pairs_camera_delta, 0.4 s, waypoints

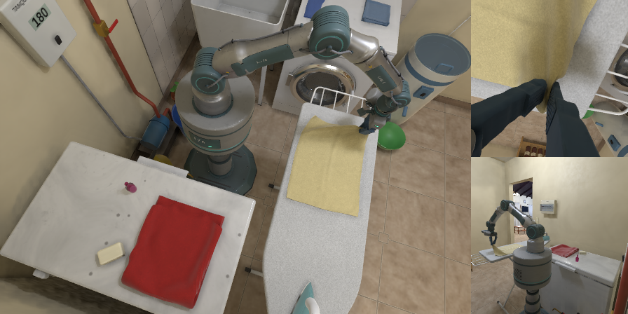R 556 -122 1133, -3 39 92, 31 -87 38, 7. Camera 1092, 2 -39 -92

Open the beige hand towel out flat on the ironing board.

position x=-38 y=+103 z=-92 rotation rx=-0.1 ry=-0.1 rz=+0.0 grip=-7
